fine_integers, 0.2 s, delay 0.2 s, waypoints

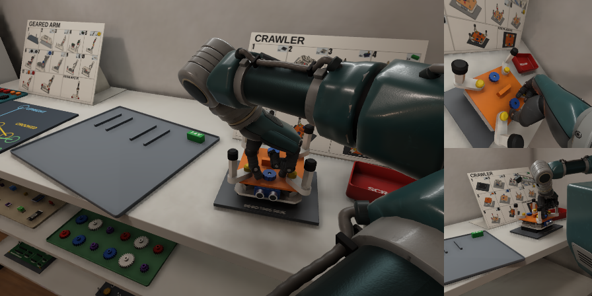R 518 -25 80, 1 0 -100, 77 -64 1, 17, tips 15 25 124, 15 70 125, 7 44 72, -10 41 63, -22 40 57. Camera 171 -230 377, 62 59 -53, 68 -73 -1
51791,-2500,8015,28433,13330,200,1738,1547,2453,12382,1482,6977,12541,654,4403,7207,-1019,4074,6339,-2191,3969,5713

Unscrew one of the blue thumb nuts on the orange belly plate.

51757,-2456,7993,28384,13479,170,1060,1436,2880,12404,1485,6332,12551,666,4336,7312,-1019,3973,6639,-2092,3869,5913
